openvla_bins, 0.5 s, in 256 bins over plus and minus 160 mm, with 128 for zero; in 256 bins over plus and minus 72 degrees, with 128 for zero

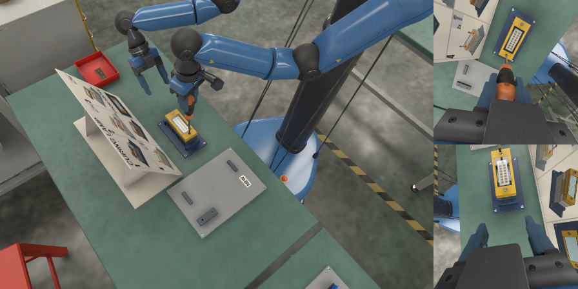R -209 -206 1095, 33 79 53, -76 55 -35, 68. L -84 -123 919, -6 49 87, 59 -69 43, 31. Base. Camera 1824, 5 -48 -88

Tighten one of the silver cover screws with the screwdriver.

128 128 128 128 128 128 184 127 128 128 125 153 173 1 128 128 128
